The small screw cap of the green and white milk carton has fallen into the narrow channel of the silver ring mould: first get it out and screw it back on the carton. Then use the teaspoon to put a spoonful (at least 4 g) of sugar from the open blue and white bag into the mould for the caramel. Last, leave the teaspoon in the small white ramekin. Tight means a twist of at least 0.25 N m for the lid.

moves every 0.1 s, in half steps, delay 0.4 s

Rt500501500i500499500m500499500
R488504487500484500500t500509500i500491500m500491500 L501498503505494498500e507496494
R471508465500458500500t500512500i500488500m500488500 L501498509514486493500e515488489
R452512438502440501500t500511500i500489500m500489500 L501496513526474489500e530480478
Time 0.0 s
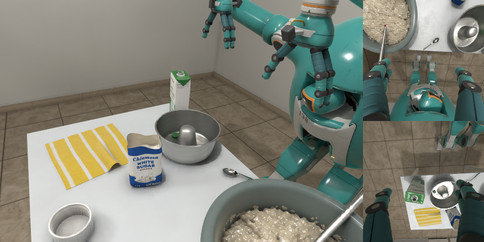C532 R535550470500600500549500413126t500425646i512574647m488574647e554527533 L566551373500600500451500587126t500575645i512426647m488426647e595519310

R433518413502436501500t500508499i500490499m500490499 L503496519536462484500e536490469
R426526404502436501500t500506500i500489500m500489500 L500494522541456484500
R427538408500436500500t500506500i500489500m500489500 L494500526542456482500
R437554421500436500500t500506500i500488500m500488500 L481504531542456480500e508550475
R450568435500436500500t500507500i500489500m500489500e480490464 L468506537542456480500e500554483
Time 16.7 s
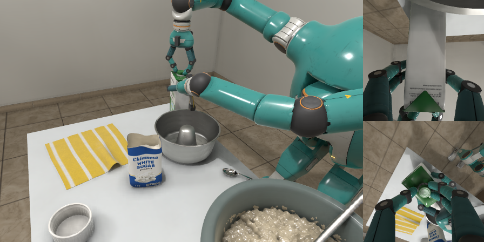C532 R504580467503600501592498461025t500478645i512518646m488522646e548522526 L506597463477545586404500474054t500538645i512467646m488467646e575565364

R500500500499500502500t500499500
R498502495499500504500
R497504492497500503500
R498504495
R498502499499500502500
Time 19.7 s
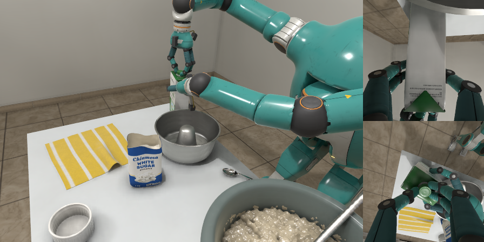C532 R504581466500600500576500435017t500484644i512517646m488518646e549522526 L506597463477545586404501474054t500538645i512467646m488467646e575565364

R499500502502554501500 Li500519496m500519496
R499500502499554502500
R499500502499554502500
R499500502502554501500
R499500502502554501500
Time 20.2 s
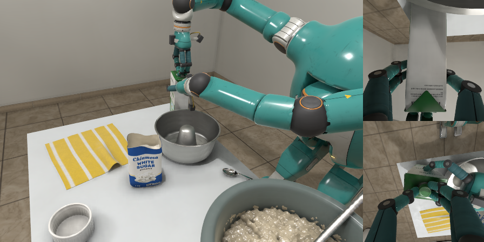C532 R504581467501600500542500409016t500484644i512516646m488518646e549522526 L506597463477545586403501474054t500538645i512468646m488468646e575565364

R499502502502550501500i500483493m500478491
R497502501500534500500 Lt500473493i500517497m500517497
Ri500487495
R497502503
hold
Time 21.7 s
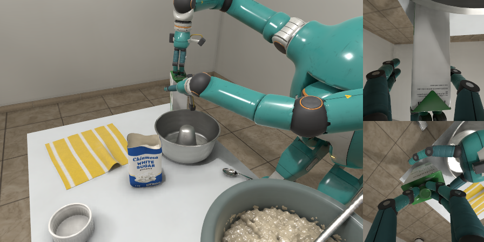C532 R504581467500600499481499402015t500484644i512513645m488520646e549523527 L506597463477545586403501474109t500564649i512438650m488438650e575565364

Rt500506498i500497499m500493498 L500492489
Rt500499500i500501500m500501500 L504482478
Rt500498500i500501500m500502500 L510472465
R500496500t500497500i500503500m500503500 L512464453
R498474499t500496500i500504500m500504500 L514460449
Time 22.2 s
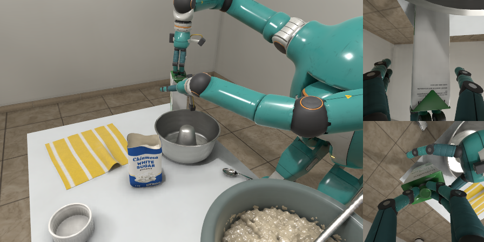C532 R504581467500600499481499402016t500484644i512514646m488520646e549523527 L506597463477545586404500474126t500575645i512427647m488426647e575565364

R497446497t500491500i500513500m500508500 L516460450
R499432497t500491501i500514500m500506500 L516460450
R503434499i500509500m500502500 L513462451
R502460501i500503500 L507476471
R500486500 L502492490
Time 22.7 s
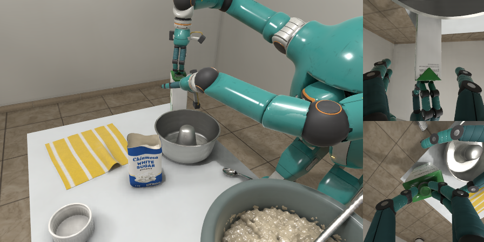C532 R504577467500600499480499402025t500479645i512518646m488525647e549523527 L509588452476545586404500473126t500575645i512427647m488426647e575561350

Rt500499500
R500500500
R500500496497496501500t500502500i500497500m500497500 L503500499499502502500t500496500i500504500m500504500
R497502469483478504500t500503499i500499500 L512498485493510508500t500488500i500512500m500512500
R496504440467458506500t500509498i500495499m500494499 L523498468481522514500t500488500i500512500
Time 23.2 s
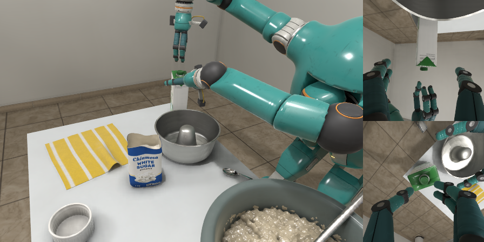C532 R504566467500600499481499402040t500472646i512529646m488528647e548521526 L511582444477545586404500474126t500575645i512427647m488426647e576557340

R495500427459448512500t500502500i500499500m500499500 L540496449470536522500t500490499i500511499m500510499
R495494425455448515500t500506499i500495500m500495499 L552496435463546528500t500493500i500511500m500510500
R497484426453448520500t500497501i500500501m500501500 L560496431460552529500t500494500i500511500m500511500
R495476425451450526500 L562500432459554527500t500494500i500512500m500512500
R494470424451452532500e509508510 L559504429457556526500t500494500i500511497m500511499
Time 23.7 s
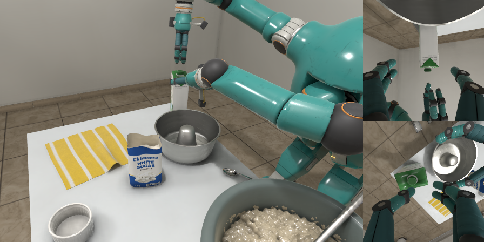C532 R503566458498599483502483401031t500477644i512526646m488524646e549521526 L515582439483552584402491485109t500564646i512439647m488438647e577555337

R494462424449454536500 L557508426458558524500t500493500i500512492m500511494
R494456429448460539500 L554512429463558524500t500492500i500513486m500512489
R492450432448466544500 L551518436465560523500t500491498i500512487m500513485
R490446438448472548500 L548524439468564522500t500491494i500511491m500511489
R487442445450478551500 L545526441470564520500t500491491i500510497m500510494
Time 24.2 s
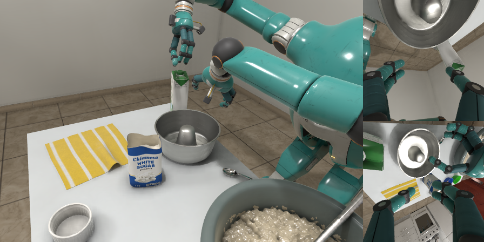C532 R502560436495581442552452429033t500475645i512525647m488524646e550524528 L531582420502578563413470540082t500554646i512456645m488454646e579544328

R482438452451484554500 L546526439472564521500t500490488m500509498
R480438458453492554500 L543528440474564522500t500488489i500505500m500505500
R478444468458500552500 L539528445477560521500t500490493i500505500m500505500
R477448478464506548500 L537526450480556522500t500493497i500504500m500505500
R475452481467512545500e484536496 L534530453480556522500t500495499m500504500
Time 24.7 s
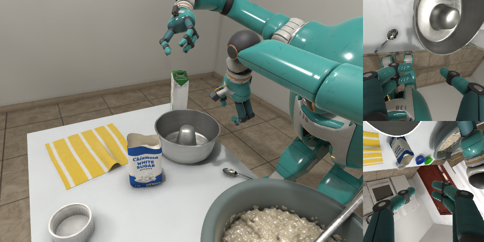C532 R499545418488542410587460470034t500474645i512525647m488524646e551527530 L544588401510594533458474587049t500540639i512474631m488473631e582538323

R470456484470518544500e479552494 L532538452480556522500t500495500
R467464485474524543500 L527546455484550519500t500496500m500500499
R467470485479528543500 L519560464489532513500t500494499i500503499m500502499
R469480481484532539500 L511574477493516506500t500498500i500501500m500500501e510530485
R469490481490536535500 L506584490t500497499i500503499m500503500
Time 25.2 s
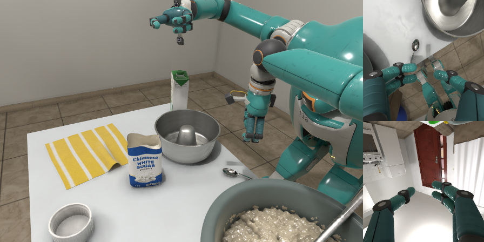C532 R492529411475500403597494475034t500474645i512525647m488524646e548533530 L554596387501600509515491598029t500526629i512480631m488481630e587536315

R473500481499538530500 L501572496t500499500i500499500m500500501
R477510478507538526500e472530463 L502538501
R481518471513536522500
R488530465521534517500 L500500500m500499500
R497538460528532516500
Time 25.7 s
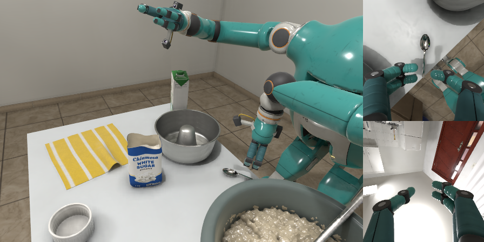C532 R483523406453474416582522447034t500474645i512525647m488524646e540555523 L558615379494600502536500593022t500521629i512483630m488482630e591542310

R504546457535528514500
R514550454542524513500
R523552453547520512500
R529554454553516513500
R537554455557512514500
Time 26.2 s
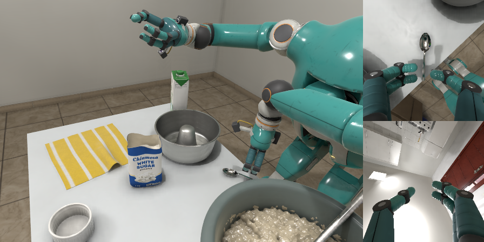C532 R479530397433477429556547432034t500474645i512525647m488524646e531556513 L558618379494600503536500593023t500521629i512481630m488481631e590546310

R545552458561506515500
R547550463562502516500
R549548468562500518500
R549546474563498521500
R542534482552498516500
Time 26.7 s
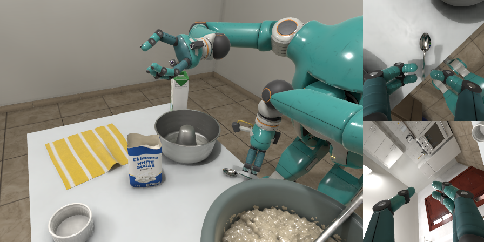C532 R487545385424500435538581456034t500474645i512525647m488525646e522553498 L558618379494600503536500593023t500521629i512481630m488481631e590546310

R521516491527498508500
hold
R499500502
hold
L500504500
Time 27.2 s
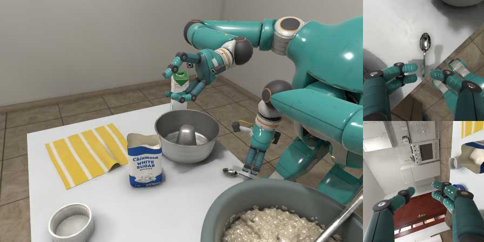C532 R498557378422521440523597503034t500474645i512525647m488524646e517549483 L558618379494600503536500593023t500521629i512481630m488481631e590546310

L500512500
L501524503
L501538503
L501542503
L501534503
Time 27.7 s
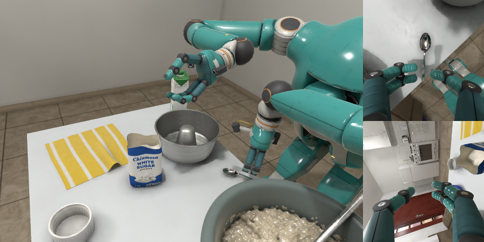C532 R499557378423521440523597504034t500474645i512525647m488524646e517549483 L558618379493600503536500593023t500521629i512481630m488481631e591546310

L502526501
L502522501
L499520502
L499518502
L500516500
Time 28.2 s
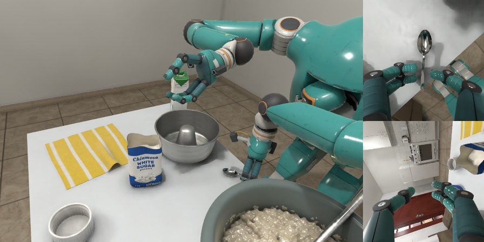C532 R498557378423521440523597504034t500474645i512525647m488524646e517549483 L558627380494600503536500593023t500521629i512481630m488481631e590551311

L500508500
hold
hold
Lt500495500i500505500m500505500
L500500500
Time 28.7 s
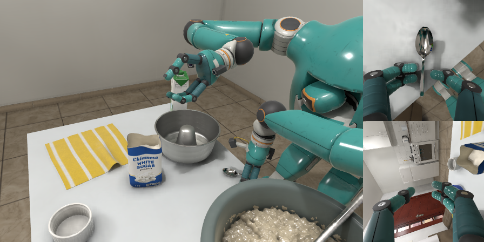C532 R498557378423521440523597504034t500474645i512525647m488524646e517549483 L558632380494600503536500593023t500521629i512481630m488481631e590555312

Lt500495500i500505500m500505500
Lt500497500i500505500m500505500
Lt500497500i500505500m500505500
Lt500497500i500505500m500505500
Lt500497500i500505500m500505500
Lt500496500i500505500m500505500
